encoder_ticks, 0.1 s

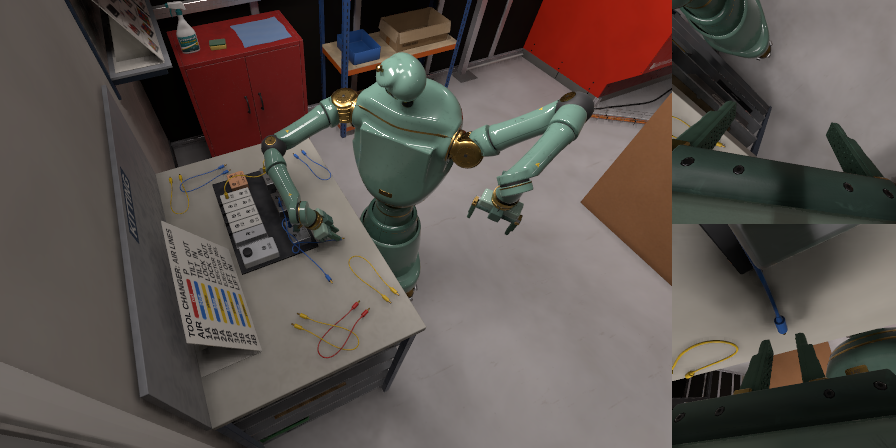R joints 83 34 -91 91 -90 87 -110, 426 -72 893, -42 45 -79, -73 -69 -1, 28. L joints 24 137 -13 127 163 -92 43, 284 392 1118, -14 -3 -99, 1 100 -3, 110. Torso joints 304. Base. Camera 1112 326 2020, -52 -30 -80, -51 86 0
2997,2435,1010,3083,1027,3036,795,28,2322,3603,1896,3499,3901,1000,2539,110,304,0,0,2048

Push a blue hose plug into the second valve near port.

2975,2432,1007,3070,1020,3012,798,28,2322,3603,1895,3498,3901,999,2539,110,304,0,0,2048
